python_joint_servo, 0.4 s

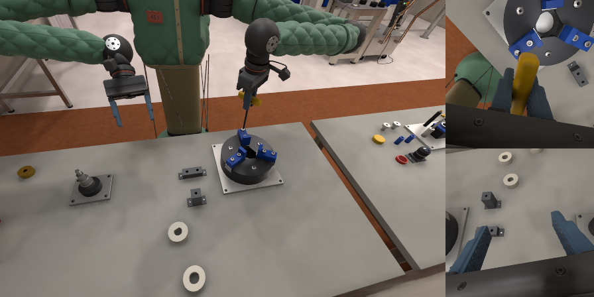R joints 94 47 -101 139 -147 74 87, 652 -70 230, 75 22 -62, 28 -96 0, 80. L joints 77 64 -70 129 -90 100 111, 596 284 234, 0 -1 -100, 73 -68 1, 17. Torso joints 680. Camera 1131 113 648, -64 12 -76, 11 99 6
right.servo_j([1.644, 0.816, -1.766, 2.423, -2.561, 1.299, 1.522])
right.gripper.move(0.080)
left.servo_j([1.338, 1.109, -1.218, 2.248, -1.569, 1.737, 1.938])
left.gripper.move(0.017)
torso.move(0.680)

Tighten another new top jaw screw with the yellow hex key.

right.servo_j([1.645, 0.816, -1.765, 2.423, -2.559, 1.299, 1.521])
left.servo_j([1.325, 1.110, -1.203, 2.257, -1.565, 1.742, 2.656])
left.gripper.move(0.000)
